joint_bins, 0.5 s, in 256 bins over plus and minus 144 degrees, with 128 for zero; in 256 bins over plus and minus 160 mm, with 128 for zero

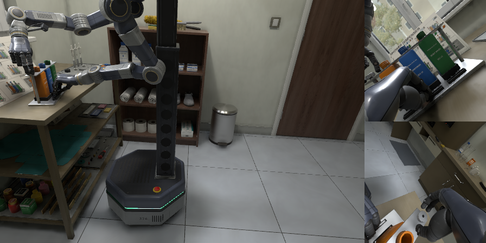R joints -14 73 -61 41 92 -80 -69, 481 174 928, 0 0 -100, -44 90 0, 37, tips 15 21 124, 24 72 125, 6 72 125, -10 40 66, -22 39 59. L joints 29 -28 -44 98 -86 -15 71, 438 52 790, 58 -2 -82, -82 2 -58, 0, tips 13 -48 122, 22 -49 125, 3 -51 126, -12 -47 122, -28 -49 110. Torso joints 578. Base. Camera -144 1173 1199, -5 -89 -45, -100 3 5

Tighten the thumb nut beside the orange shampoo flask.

130 128 126 131 128 130 132 52 128 135 126 128 124 127 128 126 127 128 128 128 128 128 128 128 128 128 128 128 128 128 0 128 128 128 128 128 128 128 128 128 128 128 128 128 128 128 128 128 128 128
